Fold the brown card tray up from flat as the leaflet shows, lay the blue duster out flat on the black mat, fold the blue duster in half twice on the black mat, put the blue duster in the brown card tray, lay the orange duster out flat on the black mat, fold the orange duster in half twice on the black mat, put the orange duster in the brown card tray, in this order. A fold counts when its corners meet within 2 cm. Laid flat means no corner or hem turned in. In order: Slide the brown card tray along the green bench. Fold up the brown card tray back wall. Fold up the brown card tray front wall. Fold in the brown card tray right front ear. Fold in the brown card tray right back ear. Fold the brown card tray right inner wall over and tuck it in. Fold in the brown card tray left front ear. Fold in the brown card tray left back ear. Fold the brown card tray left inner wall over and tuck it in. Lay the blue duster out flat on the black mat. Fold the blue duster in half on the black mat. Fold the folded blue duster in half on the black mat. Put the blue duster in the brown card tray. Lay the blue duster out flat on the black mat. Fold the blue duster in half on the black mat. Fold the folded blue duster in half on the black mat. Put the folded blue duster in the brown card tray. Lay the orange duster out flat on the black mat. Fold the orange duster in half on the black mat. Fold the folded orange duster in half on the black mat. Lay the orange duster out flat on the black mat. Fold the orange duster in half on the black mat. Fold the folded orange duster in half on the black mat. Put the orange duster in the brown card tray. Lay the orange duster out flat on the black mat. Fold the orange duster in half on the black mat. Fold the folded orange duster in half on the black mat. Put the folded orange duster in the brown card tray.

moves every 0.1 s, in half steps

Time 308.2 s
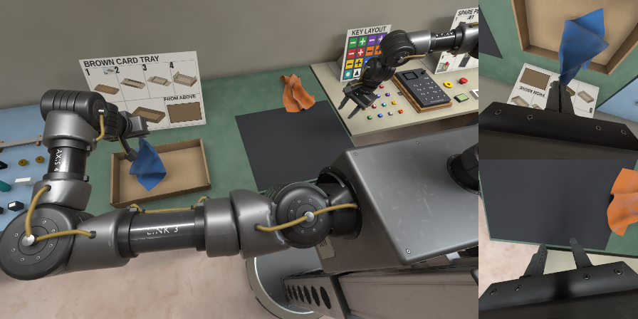C561 R622678408492600498444497583045e683584398 L434650358507589545403516484002e436593267

L568422534514506493500
L572424535512504492500
R500500500 L575428533510504494500
R496498499497500503500 L577432533507502495500
R488494499494502509500 L577434533505502495500
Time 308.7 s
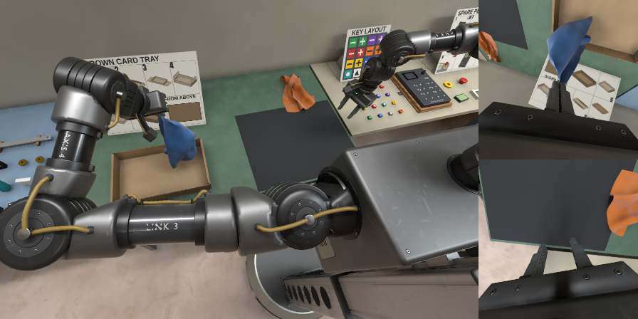C561 R622678408490599497444497583045e683584398 L452632366512584552403521488002e436589271

R482490498490504516500 L579438534e502458546
R476488497487504520504 L581442532
R474486496487504524500 L583446533498500500500
R472486496487504524500 L585452533496500501500e512440566
R472486498487504524500 L588458538496500501500e521424570
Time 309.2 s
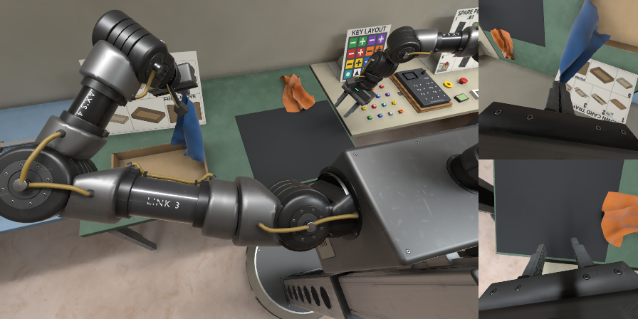C561 R615675407473595487447496585049e689587397 L472618374513585552403522488002e437578285

R472486496487502524500 L588460536493500503500e530410568
R472484498487504524500 L591464535491498502500
R474486496487504522500 L591470535489498502500e551406575
R472484498487504524503 L593476535487498503500
R472484498487504524500e516514493 L591478535485498505500
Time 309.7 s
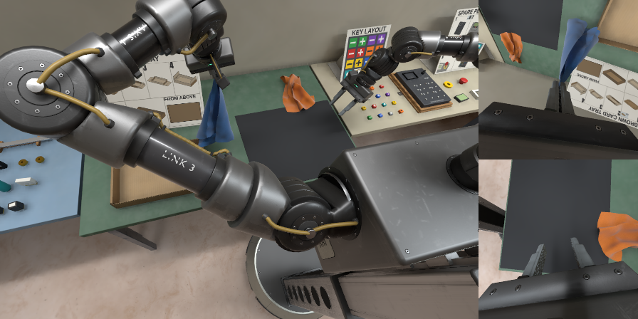C561 R608671407454586478451496587049e693592395 L494611383509589544403518484002e448555303

R472484498487504524500 L593482533485498505500
R472484496487504524496 L595484533485496505500e584430584
R472484496487504524500 L595486533485496505500
R474482498487504524500 L595488532485496505500e596444577
R474484498485504523507 L596492530487498505500
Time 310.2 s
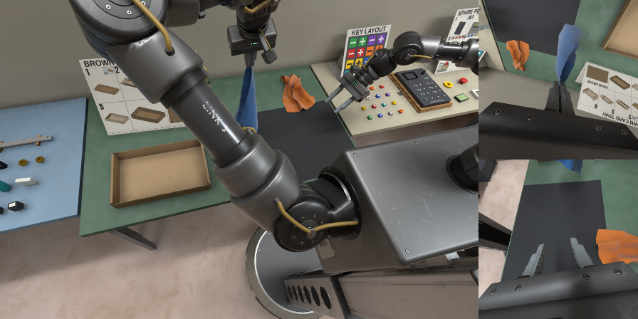C561 R602667406438573471454497589048e697597394 L518607391504595531403511479002e469539324

R472482498487504524500 L596494530488498506500e608450559
R472482498487504522500 L594498527488498506500
R474482496487504522500 L595500525490496506500
R476482497487504524500 L597504526490498506500e606484556
R476484499487504524505 L592508527492498507500
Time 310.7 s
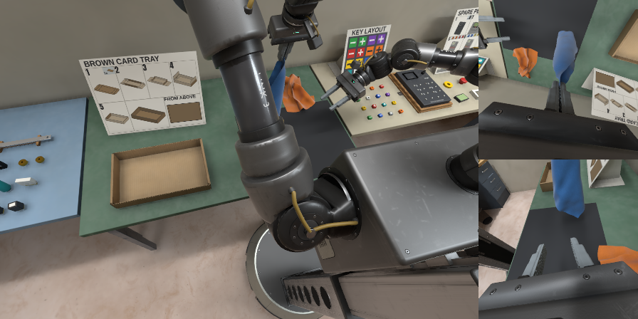C561 R596663405426557466457499590048e698604393 L539607397499597523403504477002e495531339

R480486500489504520500 L579506522495498505500
R484490500493502515497 L559504513497498503500
R490492500 L530502505498500502500
R495496497498500502500 L508500500
L498500500500500500500
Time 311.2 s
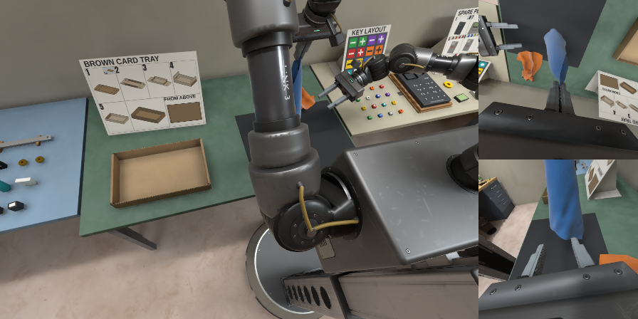C561 R592661405420547464459500591050e699609392 L552608400495598520403500476002e509531345

hold
R500500500
hold
hold
hold
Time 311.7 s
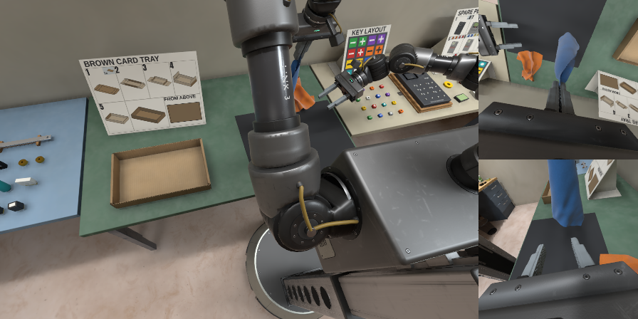C561 R592661405420547464459500591050e699609392 L552608401495598520403500475002e509531345

hold
hold
hold
L498500502
hold
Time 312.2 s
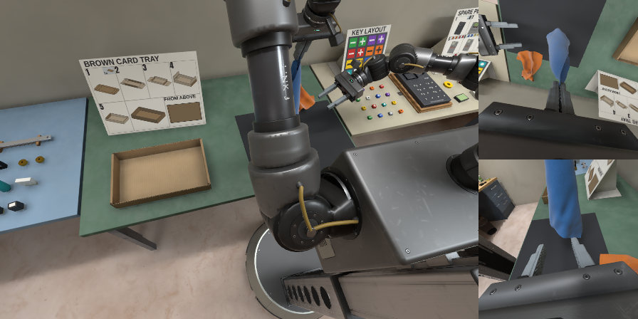C561 R592661405420547464459500591050e699609392 L552608401495598520403500476002e509531345

hold
hold
hold
hold
hold
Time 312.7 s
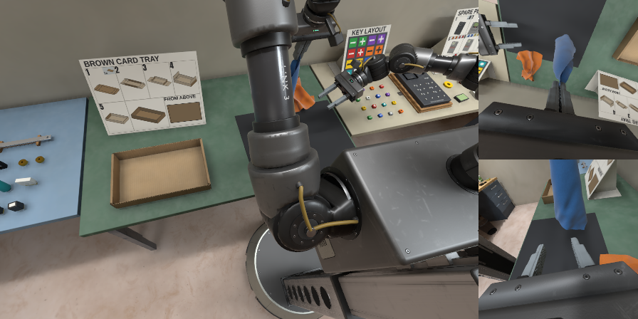C561 R592661405420547464459500591050e699609392 L552608401495598520403500475002e509531345

hold
hold
hold
hold
hold
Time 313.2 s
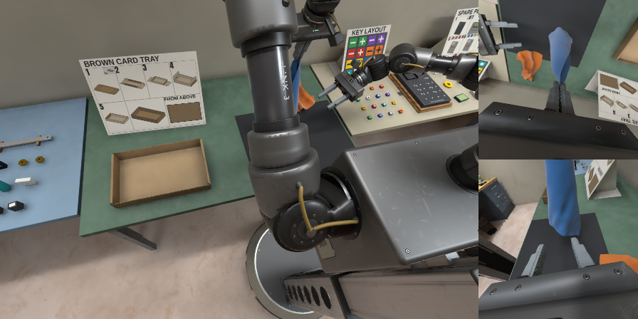C561 R592661405420547464459500591050e699609392 L552608401495598520403500475002e509531345

hold
hold
hold
hold
hold
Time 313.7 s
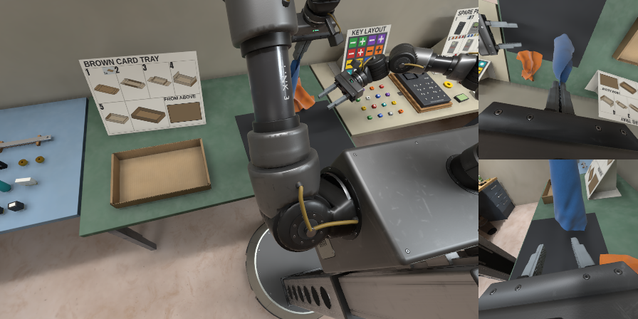C561 R592661405420547464459500591050e699609392 L552608401495598520403500475002e509531345

hold
hold
hold
hold
hold
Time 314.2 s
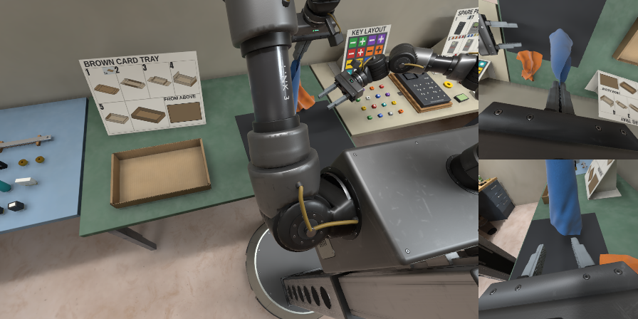C561 R592661405420547464459500591050e699609392 L552608401495598520403500475002e509531345

hold
hold
hold
hold
hold
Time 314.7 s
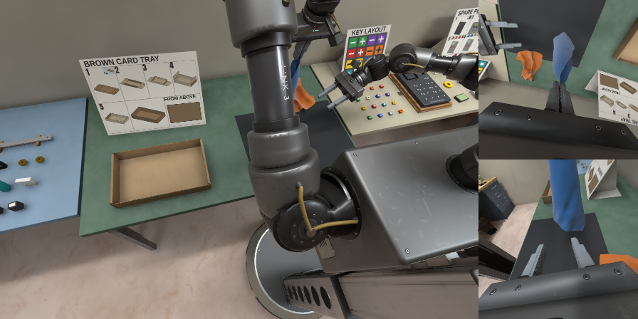C561 R592661405420547464459500591050e699609392 L552608401495598520403500475002e509531345

hold
hold
hold
hold
hold
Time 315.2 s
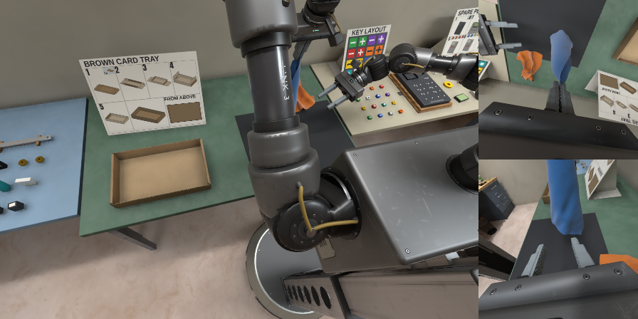C561 R592661405420547464459500591050e699609392 L552608401495598520403500475002e509531345

hold
hold
hold
hold
hold
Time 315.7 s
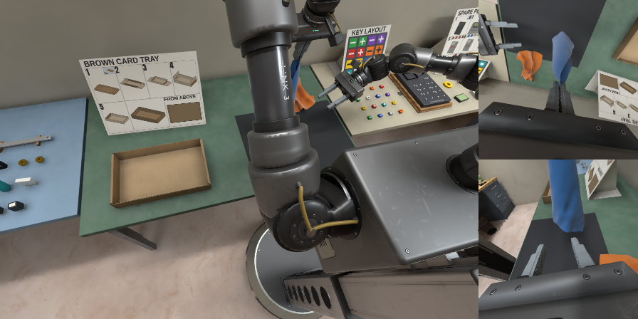C561 R592661405420547464459500591050e699609392 L552608401495598520403500475002e509531345

hold
hold
hold
hold
hold
